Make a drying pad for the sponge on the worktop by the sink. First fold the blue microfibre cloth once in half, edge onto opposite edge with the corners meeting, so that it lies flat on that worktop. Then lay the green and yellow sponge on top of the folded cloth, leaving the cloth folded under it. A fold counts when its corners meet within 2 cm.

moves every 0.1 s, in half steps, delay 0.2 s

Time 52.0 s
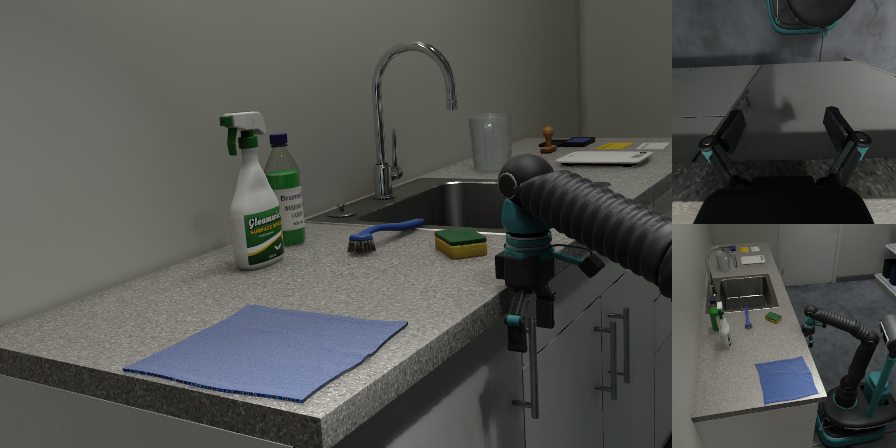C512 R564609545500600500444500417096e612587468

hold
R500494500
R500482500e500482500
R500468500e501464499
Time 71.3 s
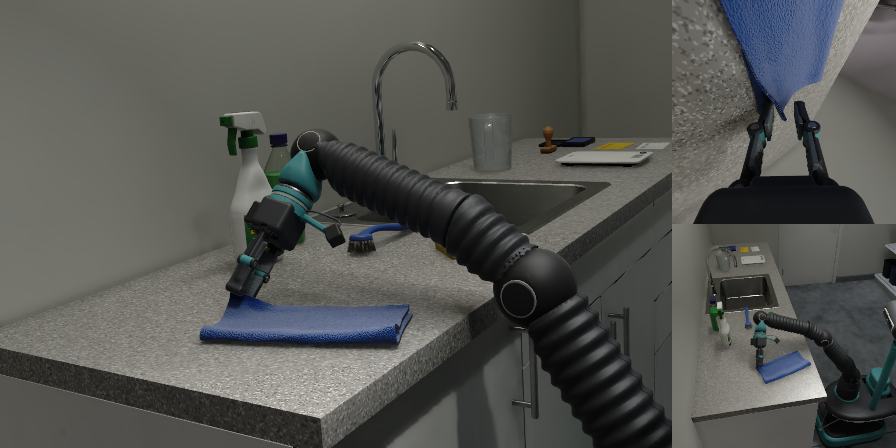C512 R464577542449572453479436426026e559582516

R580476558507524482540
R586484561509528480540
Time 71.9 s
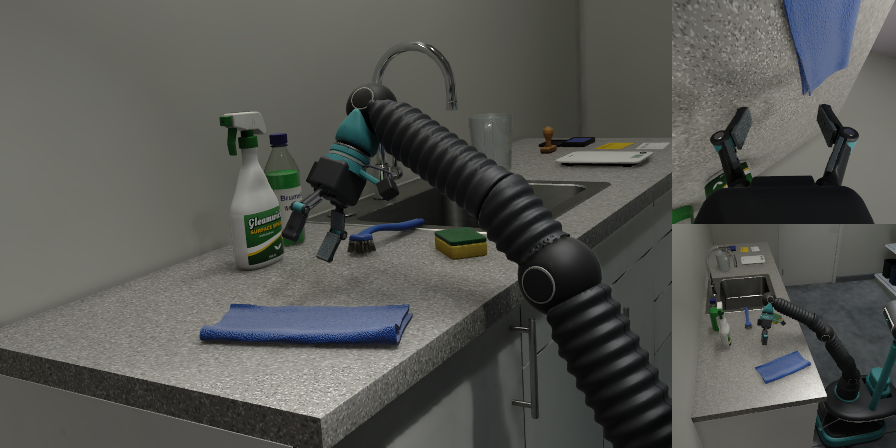C512 R490571561453584473448449432089e570578518

R592502564511530480500
R592506564511530480500
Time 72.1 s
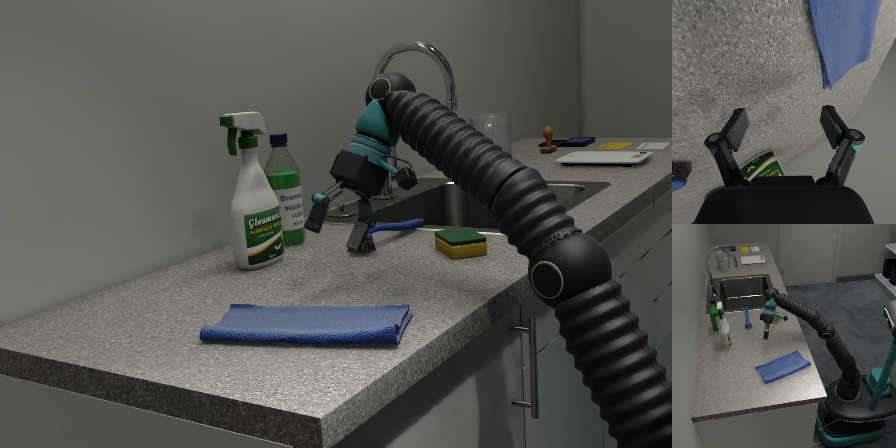C512 R499571568457588481437455437089e573577519

R590508566511530480500
R590508566511530477500
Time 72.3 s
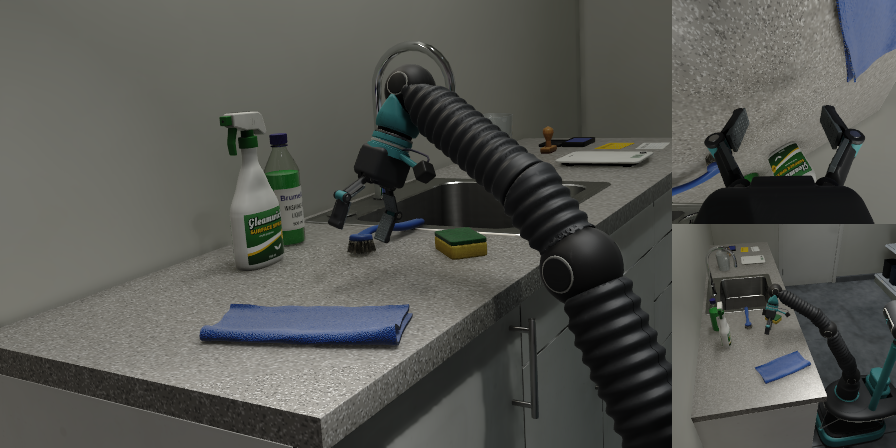C512 R509571575461592489427462443089e577575518

R590508563511530477500
R592508564510530479500
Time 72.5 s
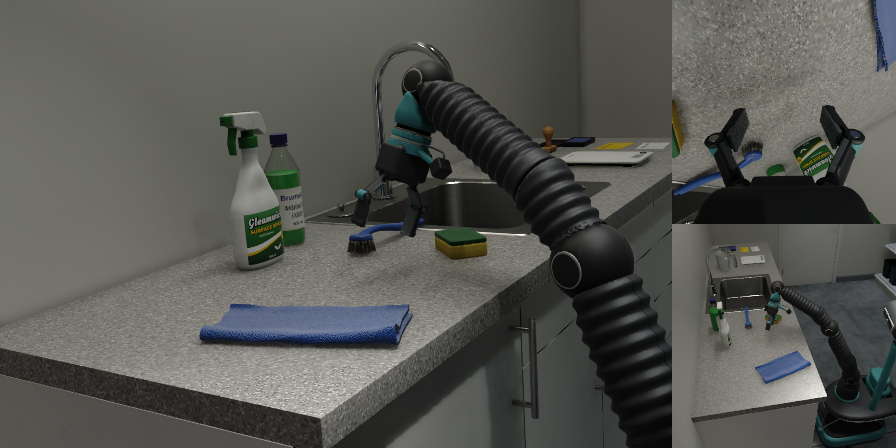C512 R522572584469595498417472452089e580575519

R592508564511530480500
R590510566511530480500
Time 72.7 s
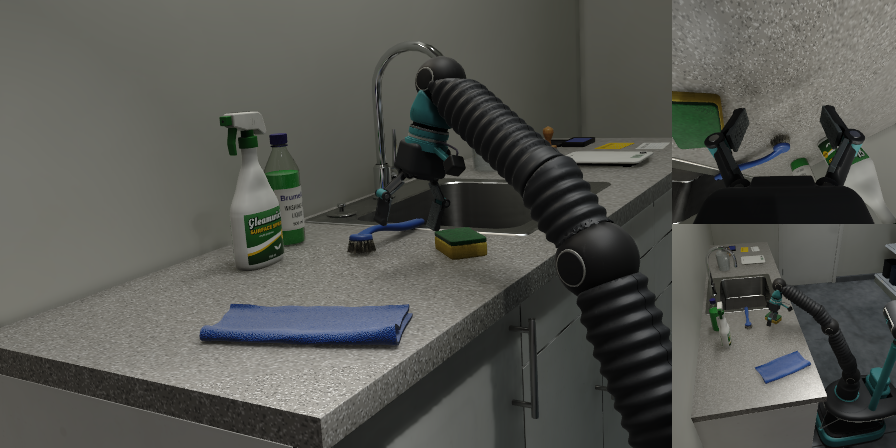C512 R529572588474597503412478459089e582575520

R592508564510530479500
R586508561510528479500
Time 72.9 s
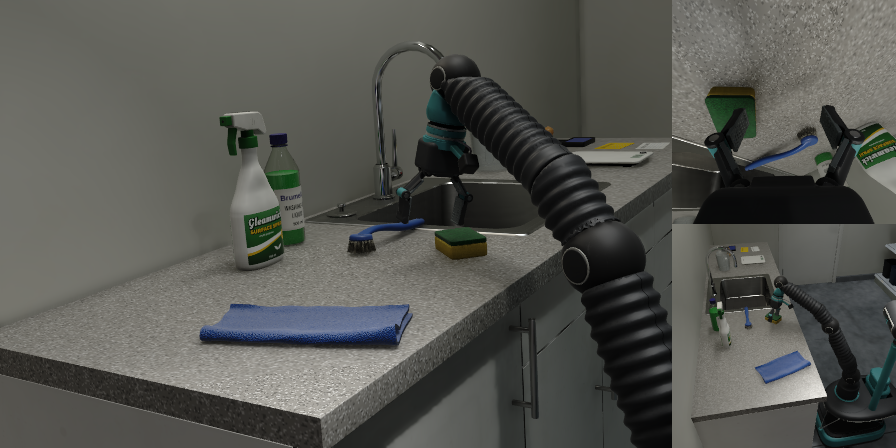C512 R539573595482598510406486468089e584575521

R552506538507518487500
R518502513
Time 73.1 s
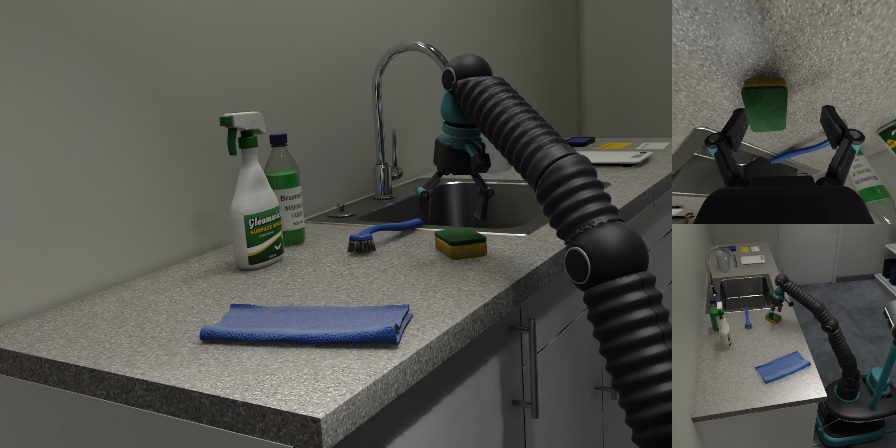C512 R549574602490599514403493478089e585576524

hold
hold
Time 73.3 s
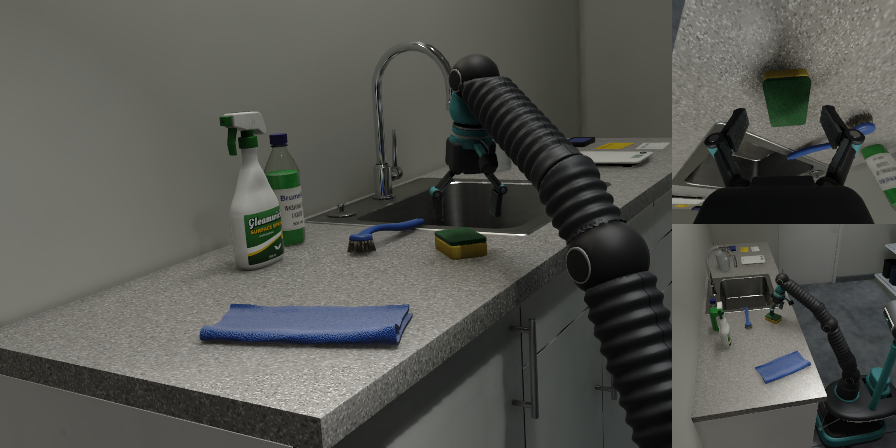C512 R551574604492598516402495481089e586576524

hold
hold
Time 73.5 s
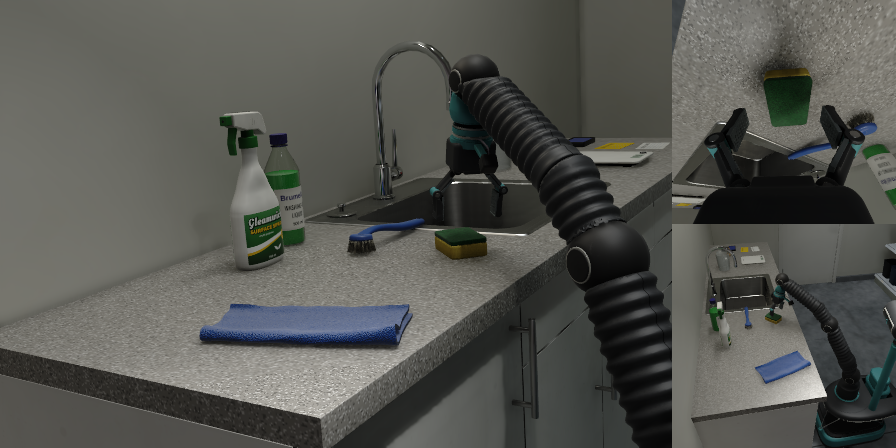C512 R551574603493598516402496481089e586576524

R490518513497498497500
R483538523493496496500
R486546520493496496500
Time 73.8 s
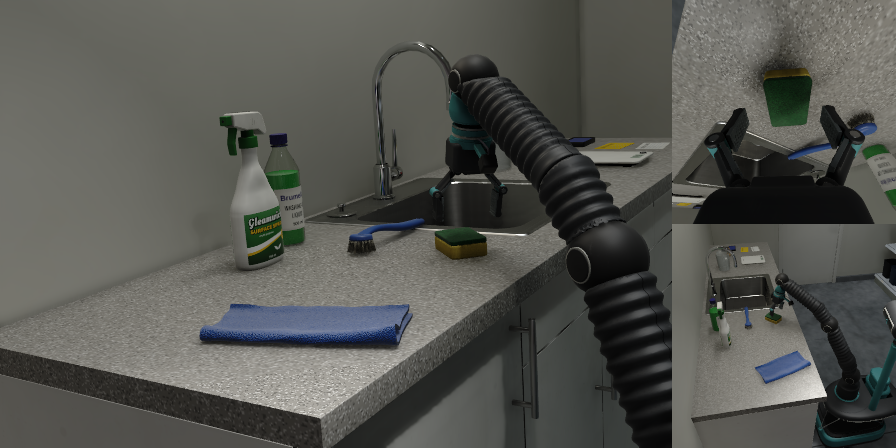C512 R551574604493598516402496481089e585576525

R494538508496498499500
R497536503496500499500
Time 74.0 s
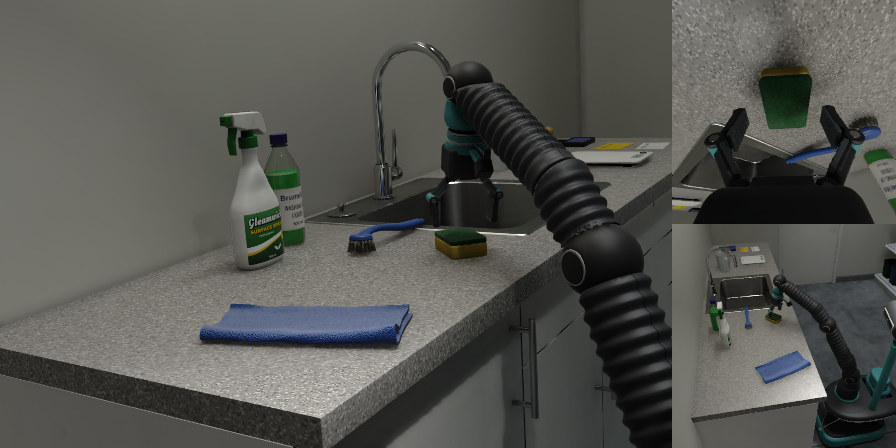C512 R549580607494599512402497479089e584577527

R499534504496500499460
R499518501499500499460
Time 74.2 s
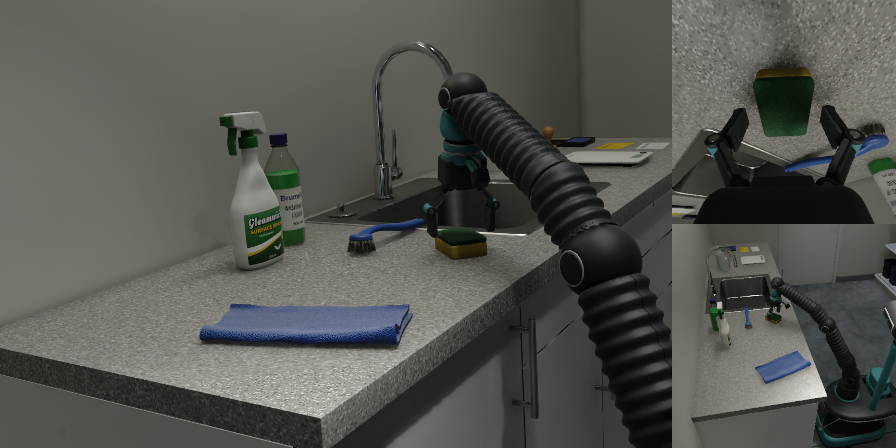C512 R548584607495599511402497479089e584577526

R500504500500500500460
hold
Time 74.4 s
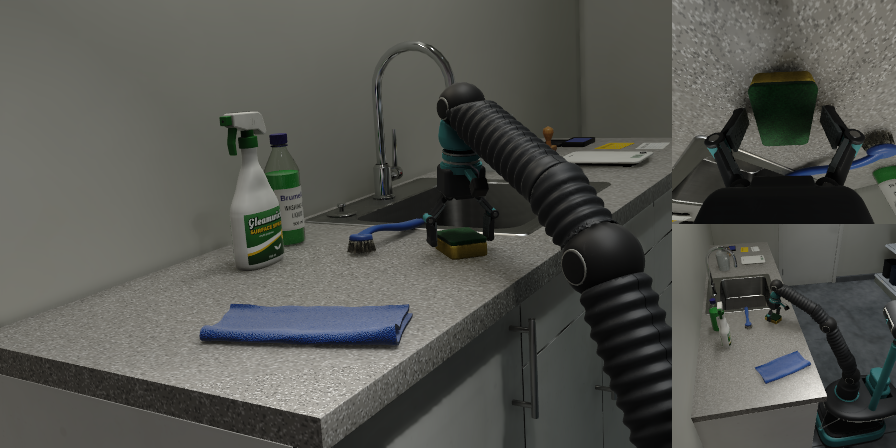C512 R548587608496599509402498479089e585576525

R501498501500500500467
hold
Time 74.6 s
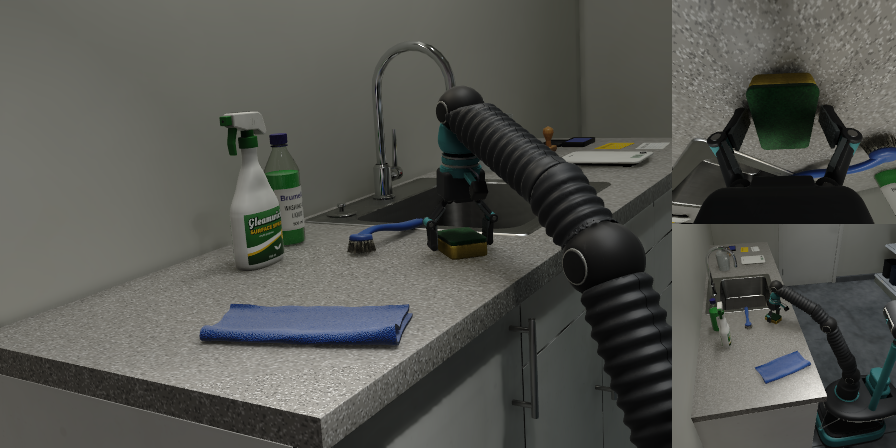C512 R548587607496599510402498479073e585576525

R500502500
hold
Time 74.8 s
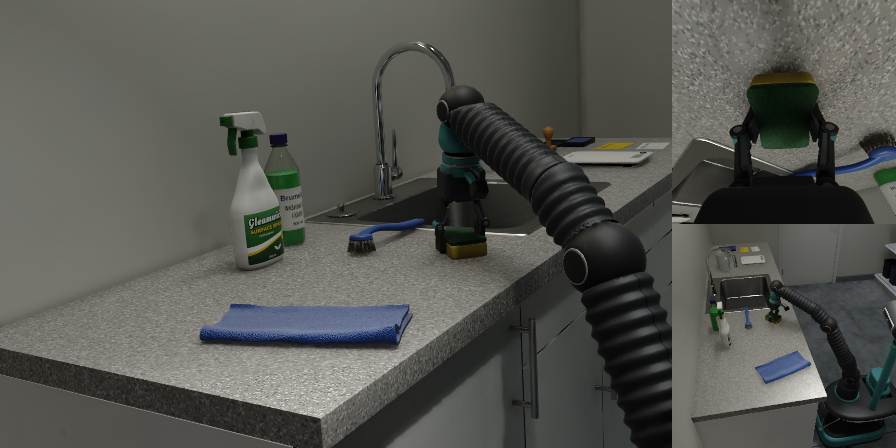C512 R548587608496599510402498479051e585576525

R499498499500500500496
R496480496504500501500
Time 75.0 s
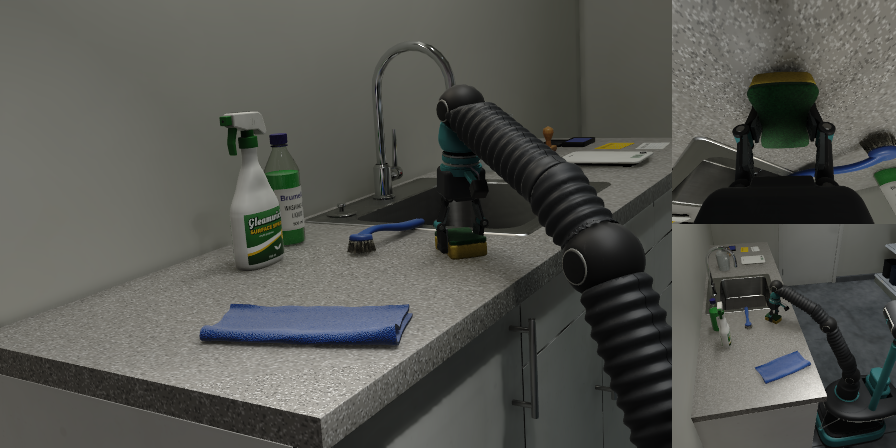C512 R548587607496599510402498479050e585576525

R492462489506500503500
R490450484508500503500
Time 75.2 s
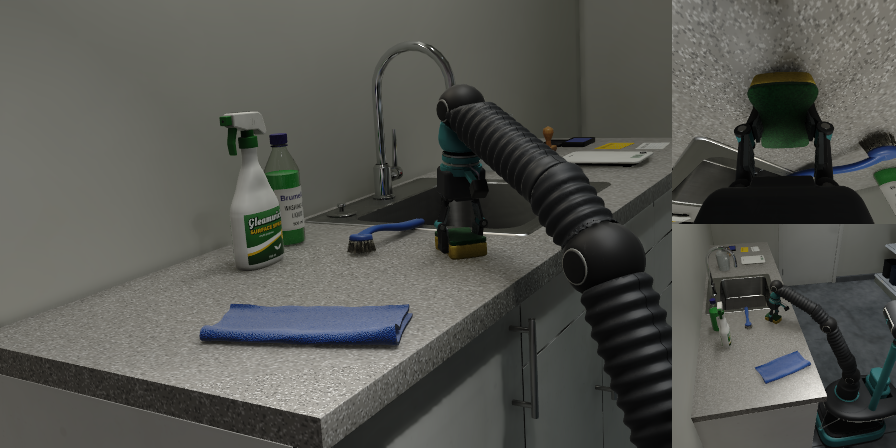C512 R548586607496599510402498479048e584576525

R489454489508500503500
R494470491506500503500
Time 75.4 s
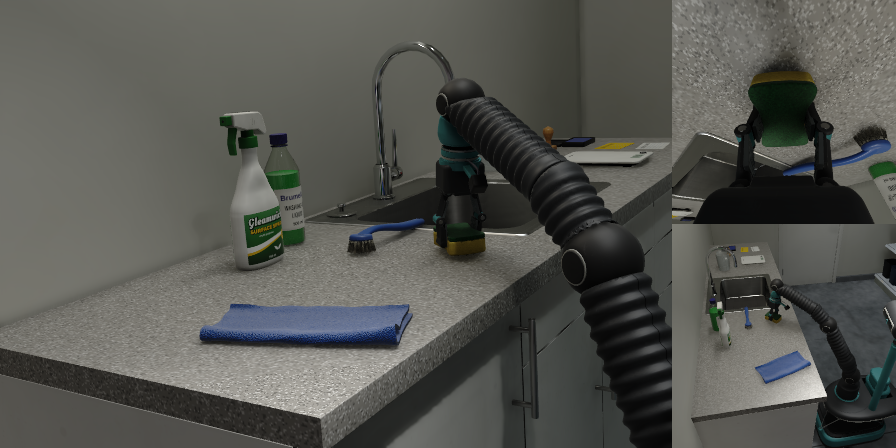C512 R547581606494599513402497479048e584577525

R499490499
hold
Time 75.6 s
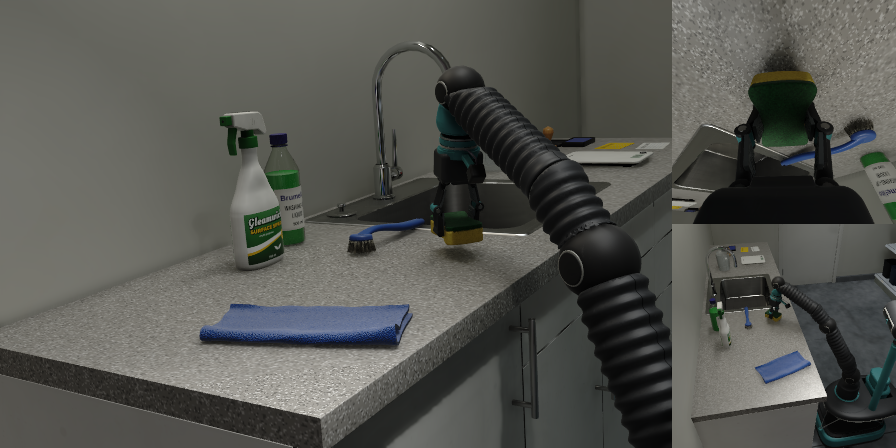C512 R546576605493599516402497479048e583577526

hold
R475500466499488499500
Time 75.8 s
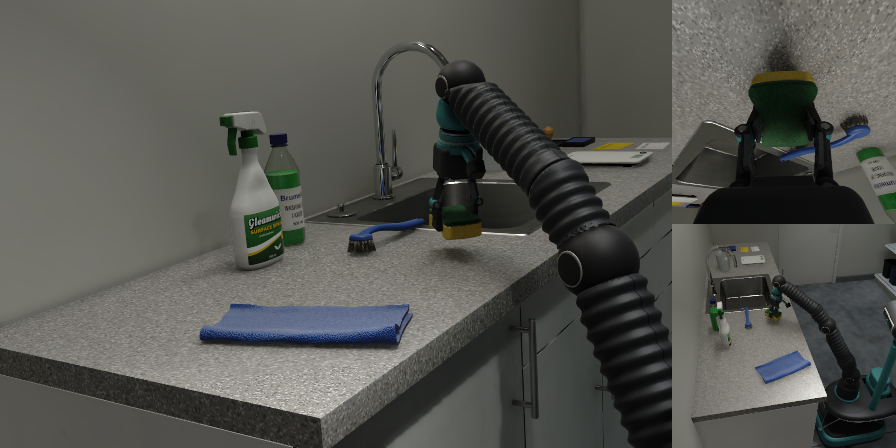C512 R546576605493598516402497479048e583577526

R449500432499478499500
R440496413499476499500
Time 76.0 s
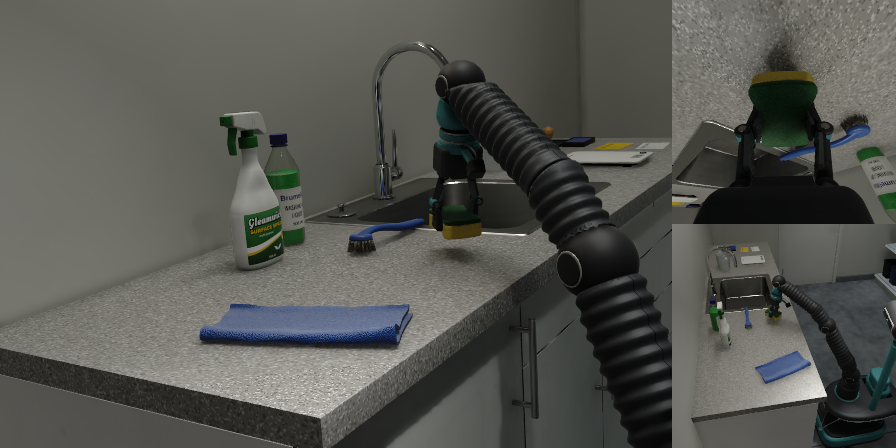C512 R545576604493598516403497478048e583576524

R442500416499476499500
R440500416499474499500
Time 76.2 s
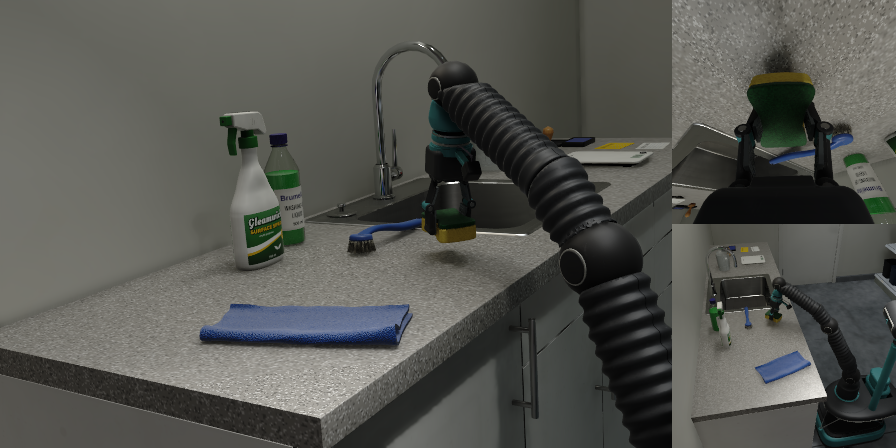C512 R537576593492599514406497467048e583573516

R441498418497474500500
R441500418497474500500
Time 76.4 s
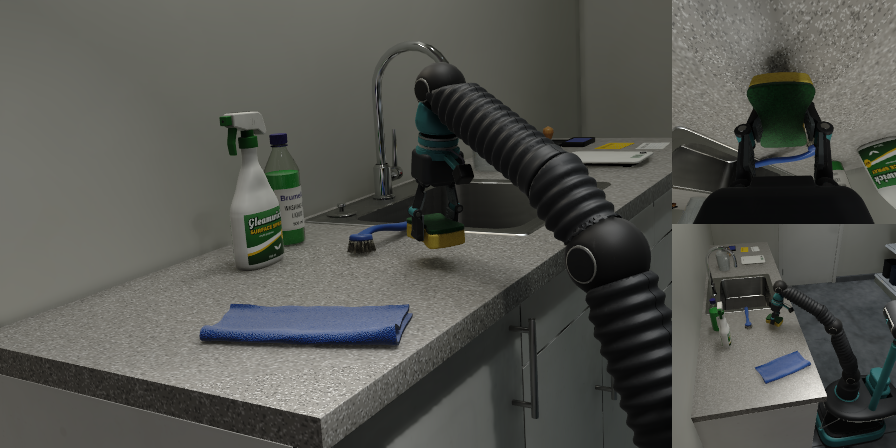C512 R532576586492599514408498460048e583571510

R442498416499474499500
R441498418499474499500
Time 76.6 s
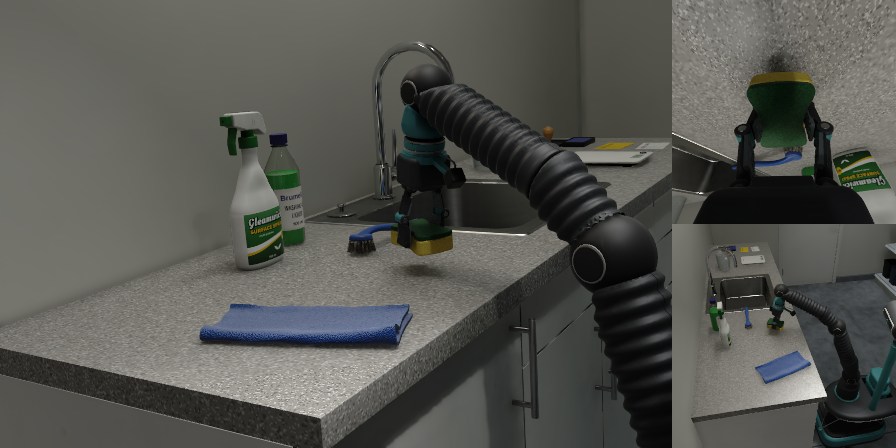C512 R526576577491599512413498451048e583570506

R441500420497476500500
R441500418497476500500
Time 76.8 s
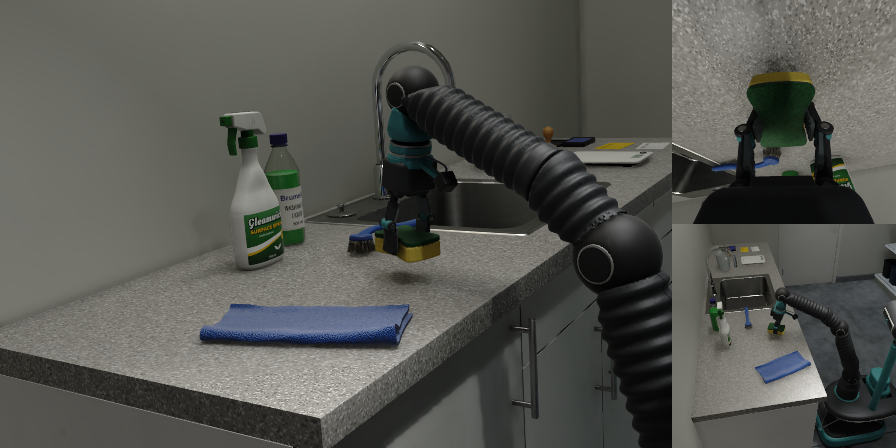C512 R519576568491599511418499443048e582569502

R442498416497474500500
R441500418499474499500
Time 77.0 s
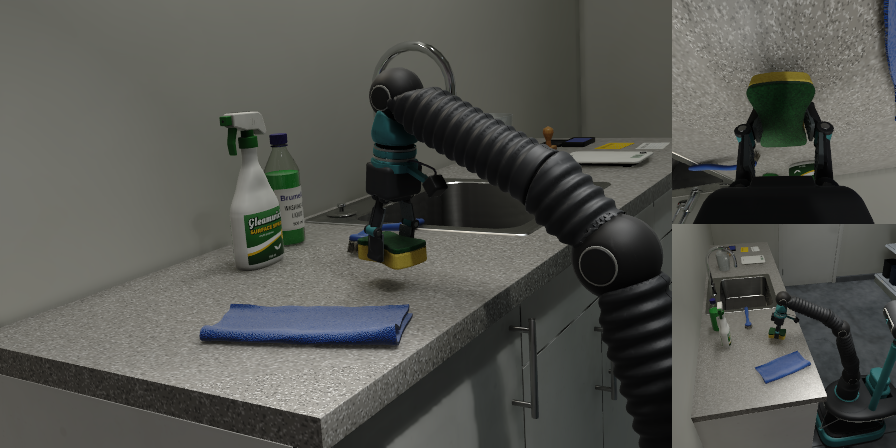C512 R513576560490599510423498436048e581568499

R441500418499474499500
R440500419496476499500
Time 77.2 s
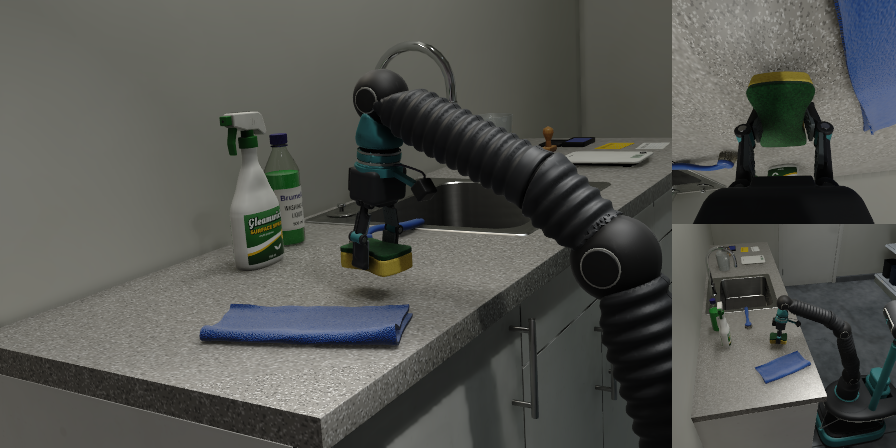C512 R507576550490599508430499429048e579569497

R442498419496476499500
R444500420497476500500
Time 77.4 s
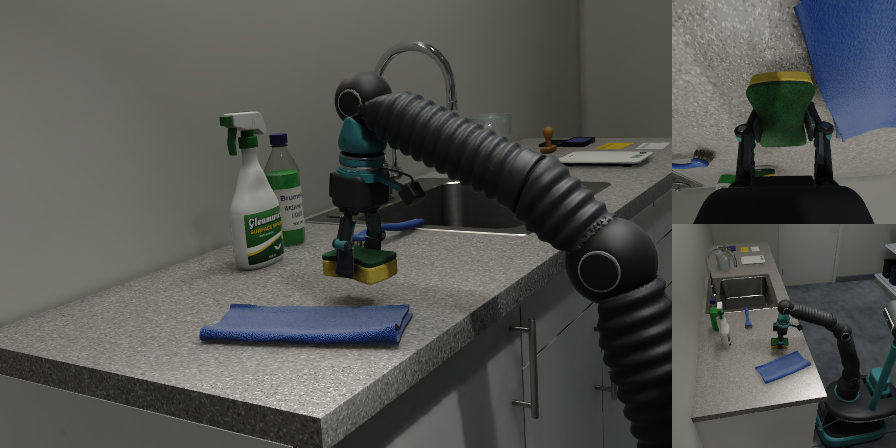C512 R500576541490599507437499422048e576569496

R445504425497476500500
R458514443497484500500
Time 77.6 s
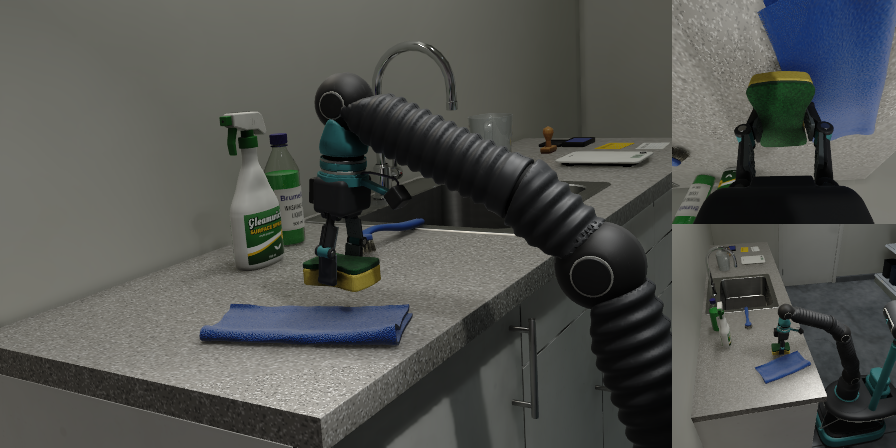C512 R494576533490599505444499417048e572570494

R471526462499490499500
R485530476
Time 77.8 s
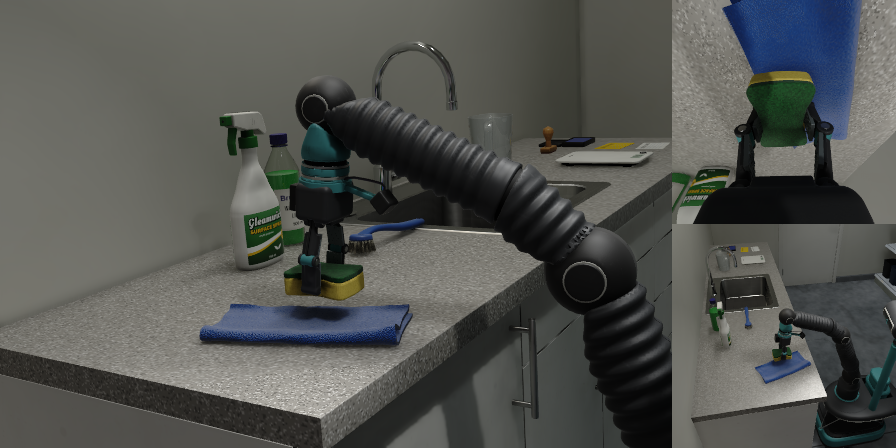C512 R488576525490599504451498413048e569571493

R489532483499500501538
R494520491
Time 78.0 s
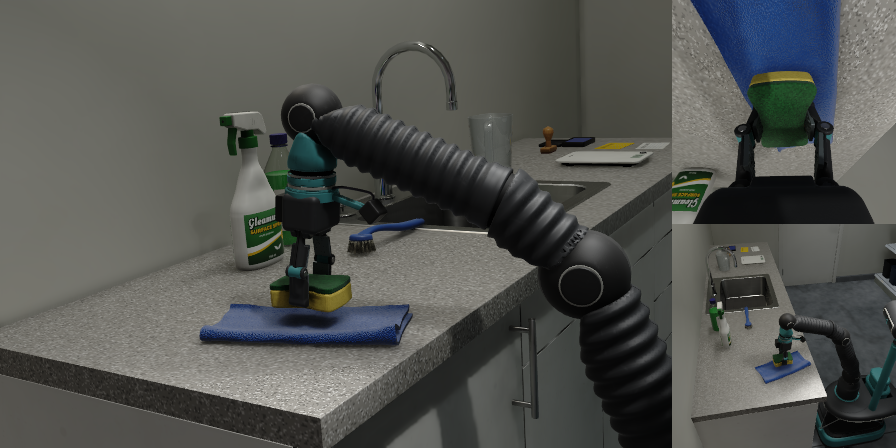C512 R485580521491600503454499411048e570571492

R499508499
hold
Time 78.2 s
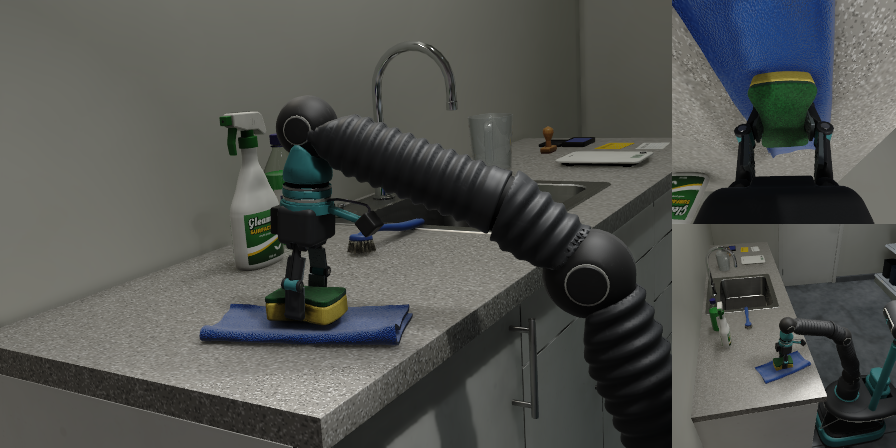C512 R484583520490599503453498412048e571570491

hold
hold
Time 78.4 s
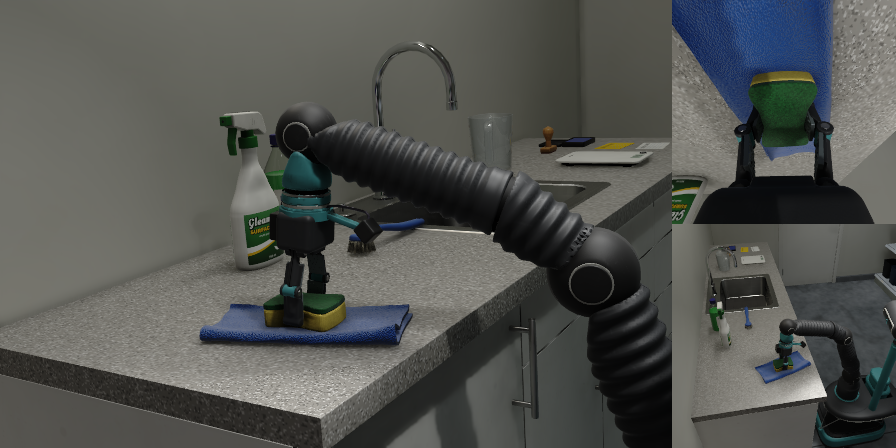C512 R484583520490599503453498412055e571570491

hold
hold
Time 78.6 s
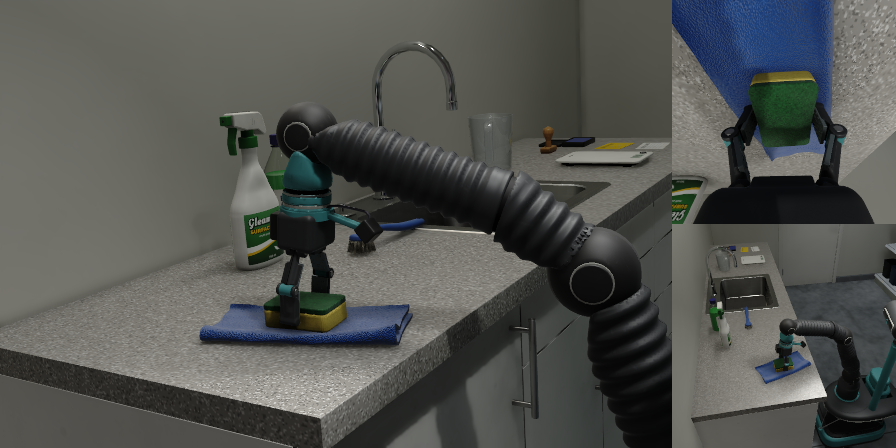C512 R484583520490599503453498412085e571570491

R500500500
hold
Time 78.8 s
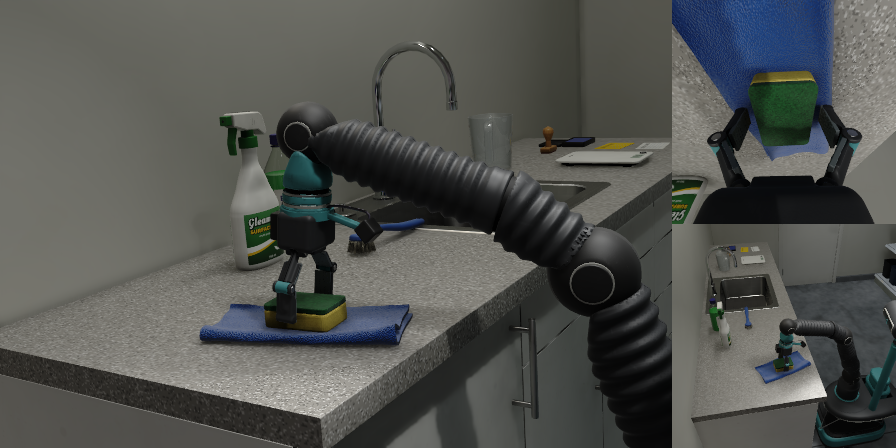C512 R484583520490599503453498412086e571570491

hold
R503470500503500506507
R509440497504500510510
R526430492504500510500
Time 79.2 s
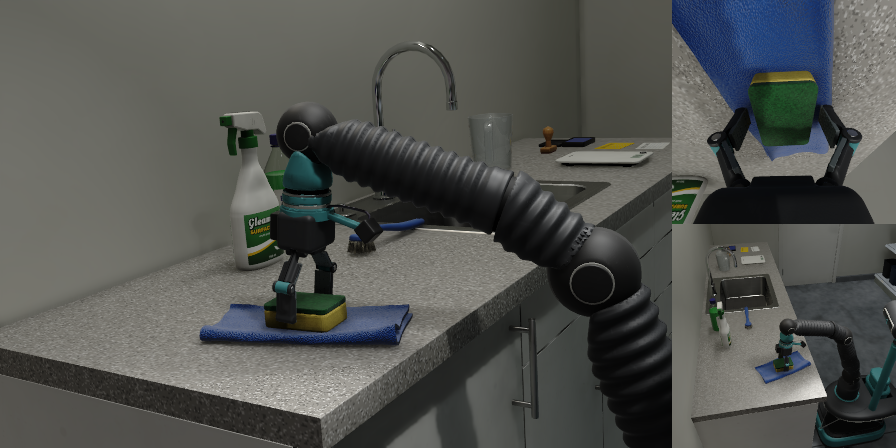C512 R484581520488599503453498412086e571570491

R543438486503500509500
R564442479503500509500
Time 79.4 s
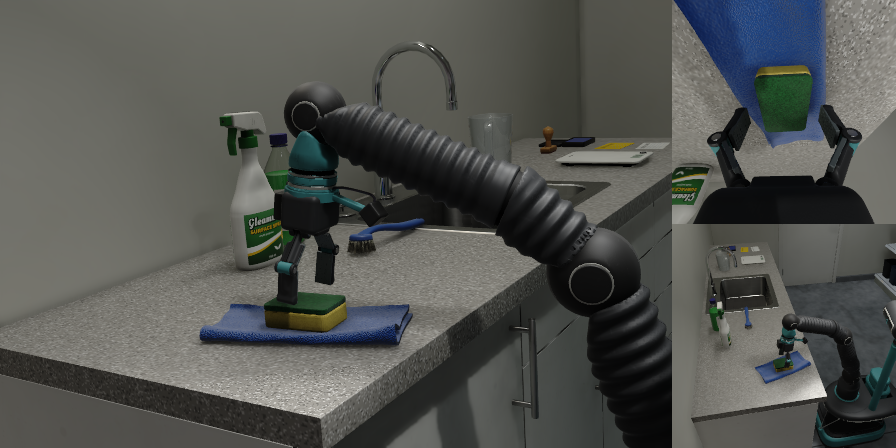C512 R487574519485599505453497412088e572570491

R574448475503500509500
R581450474501500507500
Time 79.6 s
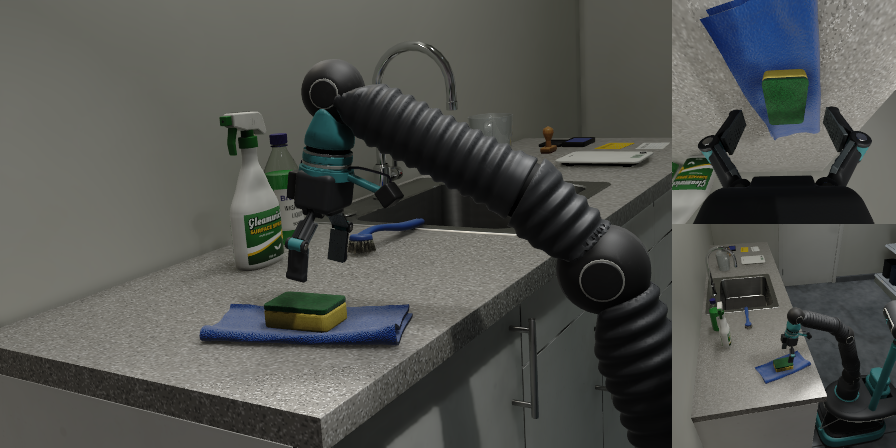C512 R493567517481598506454497412096e577568489

R575454476501500507500
R547472485
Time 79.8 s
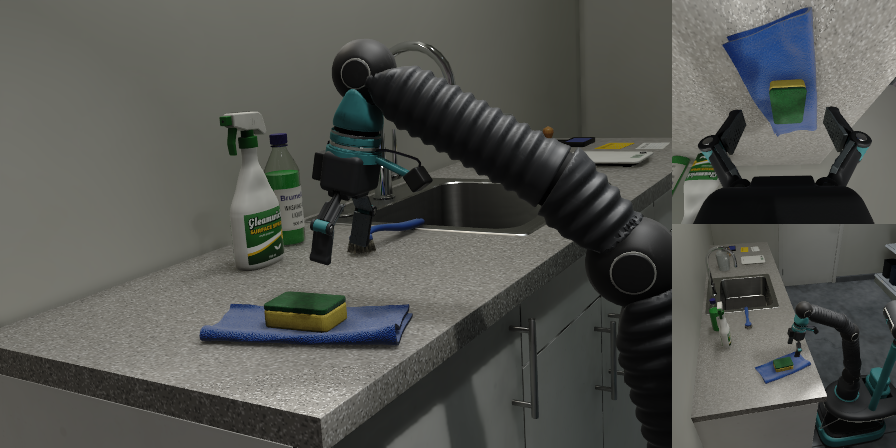C512 R502562514478597507454496411096e586566486

hold
hold
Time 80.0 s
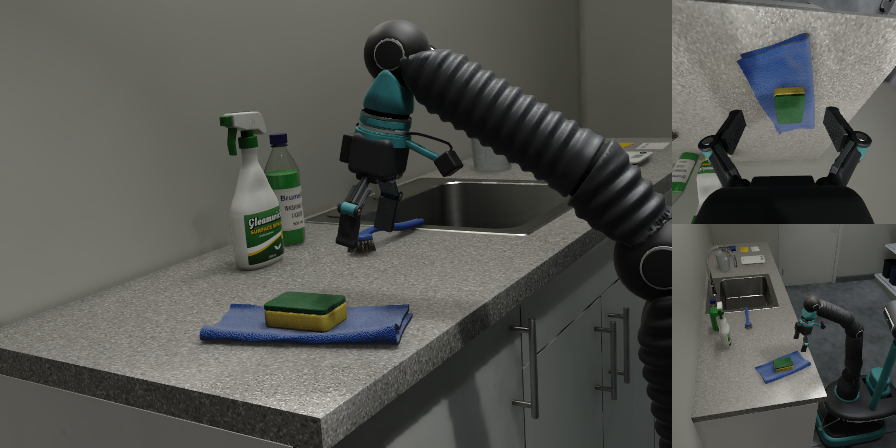C512 R508558512476597507454495411096e591565484

hold
hold
